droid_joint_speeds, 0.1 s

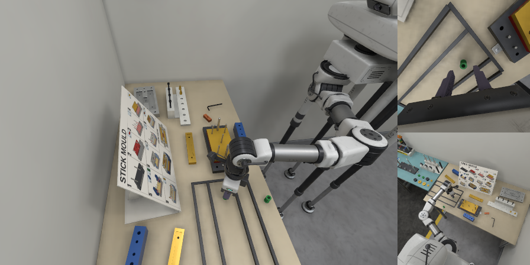R joints -74 98 91 83 81 90 22, 733 308 928, 0 0 -100, -51 -86 0, 45. Torso joints 613. Base. Camera 924 589 1564, -15 -65 -74, -98 17 5

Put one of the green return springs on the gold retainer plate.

[0.00, -0.01, 0.01, 0.02, 0.00, -0.01, -0.02, 0.60, 0.000, 0.000, 0.000, 0.00]
